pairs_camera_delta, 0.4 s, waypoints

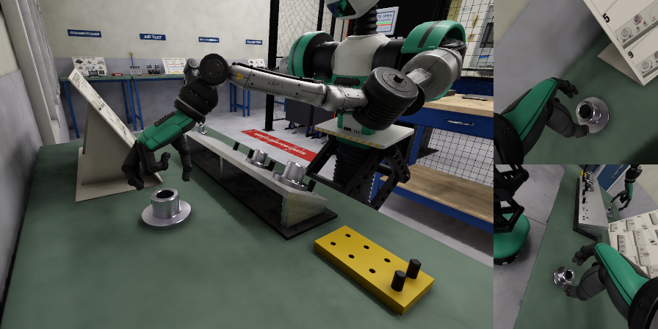R -195 -192 1085, 0 92 39, 27 38 -89, 51, tips 15 14 124, 23 80 125, 7 80 125, -10 40 66, -21 39 60. L -162 27 502, -2 92 38, 94 -12 33, 71, tips 15 -4 124, 24 -90 126, 6 -90 125, -10 -40 66, -21 -39 60. Base. Camera 307, 1 -92 -38

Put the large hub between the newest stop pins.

R: position x=+0 y=+0 z=+0 grip=-1 thumb thumb_x=+0 thumb_y=+0 thumb_z=+0 middle middle_x=+0 middle_y=+0 middle_z=+0 ring ring_x=+0 ring_y=+0 ring_z=+0 little little_x=+0 little_y=+0 little_z=+0 | L: position x=-1 y=+12 z=+4 rotation rx=-0.3 ry=-0.4 rz=+0.0 grip=+1 thumb thumb_x=+0 thumb_y=+0 thumb_z=+0 index index_x=+0 index_y=+0 index_z=+0 ring ring_x=+0 ring_y=+0 ring_z=+0 little little_x=+0 little_y=+0 little_z=+0 | base forward=+0 left=+0 turn_left=+0.0
